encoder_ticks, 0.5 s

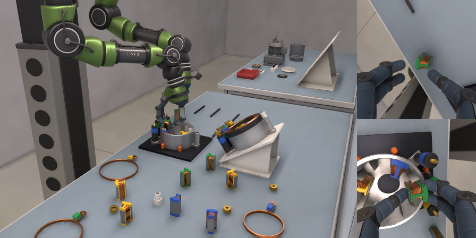R joints -43 -8 89 -20 -71 -117, 313 -6 882, -30 6 -95, -92 25 31, 22, tips 0 -20 144, 12 19 146, -12 19 146. L joints -8 -21 101 15 -67 131, 304 196 891, -21 28 -94, 56 -75 -35, 34, tips 0 26 145, 12 -25 147, -12 -25 146. Torso joints 841. Base. Camera 623 -1099 1365, -22 90 -38, 97 24 0
1559,1961,3058,1818,1243,712,22,0,-20,144,12,19,146,-12,19,146,1952,1811,3201,2218,1284,3540,34,0,26,145,12,-25,147,-12,-25,146,841,0,0,2048

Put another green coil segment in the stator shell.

1558,1963,3045,1816,1253,717,7,0,-1,136,12,3,140,-12,4,140,1952,1811,3201,2218,1285,3541,34,0,26,145,12,-25,146,-12,-25,146,841,0,0,2048
